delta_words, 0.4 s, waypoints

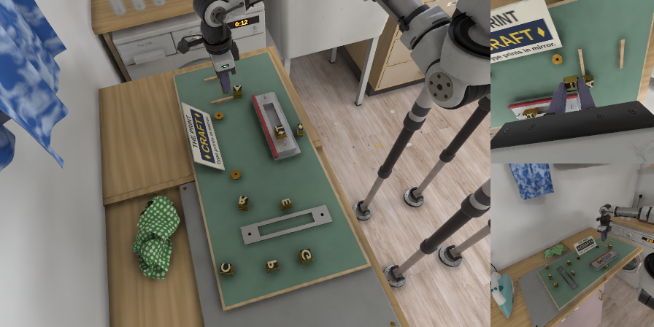R -108 647 671, 0 100 0, -28 0 96, 23. Base. Camera 1624, -7 84 53, 100 8 0

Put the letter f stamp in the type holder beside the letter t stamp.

R right 33 up 1 near 24 ccw 26 close 4
